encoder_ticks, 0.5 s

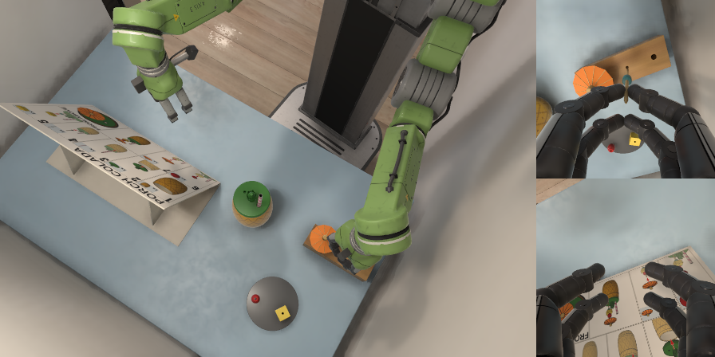R joints 1 -28 79 61 122 145 46, 453 -204 200, 0 1 -100, 26 97 0, 40, tips 18 -28 147, 18 28 147, -18 28 147, -18 -28 147. L joints 15 -16 58 67 52 -136 -71, 470 300 147, 3 -1 -100, 29 96 0, 0, tips 18 9 147, 18 -8 147, -18 -8 146, -18 5 147. Torso joints 833. Base. Camera 670 223 1040, -24 -17 -96, -62 79 2
2062,1728,2947,2739,3438,3703,2568,40,18,-28,147,18,28,147,-18,28,147,-18,-28,147,2222,1866,2704,2807,2638,505,1236,0,18,9,147,18,-8,147,-18,-8,146,-18,5,147,833,0,0,2048

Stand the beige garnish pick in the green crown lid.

2062,1728,2947,2739,3438,3703,2568,41,18,-29,146,18,28,147,-18,28,147,-18,-28,147,2173,1960,2759,2692,2682,442,1331,0,18,4,145,18,0,144,-18,-2,144,-18,-1,144,833,0,0,2048
